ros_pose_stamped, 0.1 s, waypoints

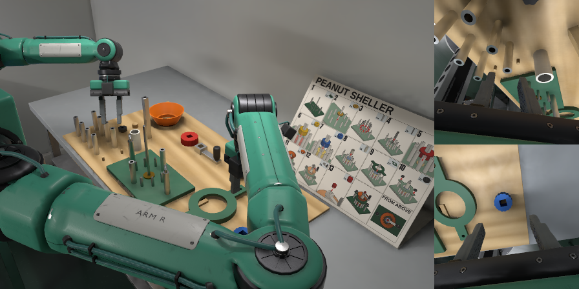R 483 -381 150, 0 0 -100, -17 -98 0, 70. L 530 182 107, -31 -31 -90, 70 -72 0, 36. Camera -71 -777 723, 63 55 -54, 66 -75 1
right_pose: {position: {x: 0.4833, y: -0.3810, z: 0.1499}, orientation: {x: -0.996, y: 0.088, z: 0.002, w: 0.001}}
right_gripper: {position: 0.0700}
left_pose: {position: {x: 0.5301, y: 0.1818, z: 0.1067}, orientation: {x: 0.902, y: 0.368, z: -0.208, w: 0.085}}
left_gripper: {position: 0.0356}

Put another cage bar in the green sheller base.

right_pose: {position: {x: 0.4833, y: -0.3813, z: 0.1491}, orientation: {x: -0.996, y: 0.087, z: 0.003, w: -0.001}}
right_gripper: {position: 0.0706}
left_pose: {position: {x: 0.5302, y: 0.1812, z: 0.0959}, orientation: {x: 0.902, y: 0.368, z: -0.208, w: 0.085}}
left_gripper: {position: 0.0333}
